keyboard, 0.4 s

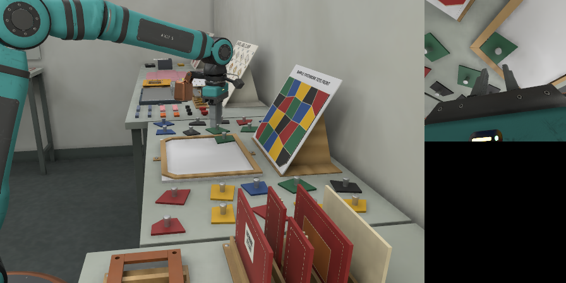R 8 322 1176, 0 100 1, -37 1 -93, 32. Camera 383, 0 31 95, 100 1 0

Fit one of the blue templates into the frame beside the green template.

> a67 w66 q4
